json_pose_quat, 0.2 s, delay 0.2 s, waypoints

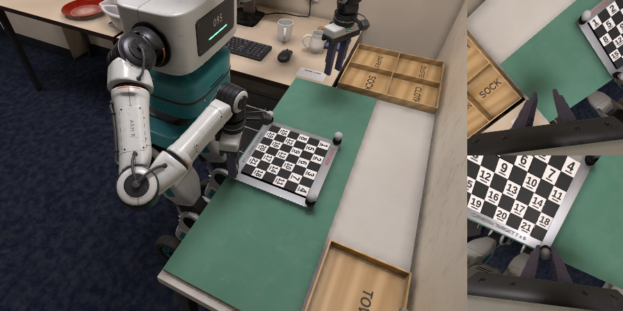R 286 -181 52, 1 1 -100, 29 -96 0, 26. L 424 326 147, 0 0 -100, -49 -87 0, 40. Base. Camera 586 -760 788, -32 62 -72, 89 45 -1
{"right": {"position": [0.286, -0.181, 0.052], "rotation": [0.002, -0.989, -0.146, -0.005], "gripper": 0.026}, "left": {"position": [0.424, 0.326, 0.147], "rotation": [0.001, -0.967, 0.255, -0.001], "gripper": 0.040}, "base": [0.000, 0.000, 0.000]}

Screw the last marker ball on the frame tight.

{"right": {"position": [0.286, -0.181, 0.054], "rotation": [0.006, -0.985, 0.173, -0.003], "gripper": 0.022}}
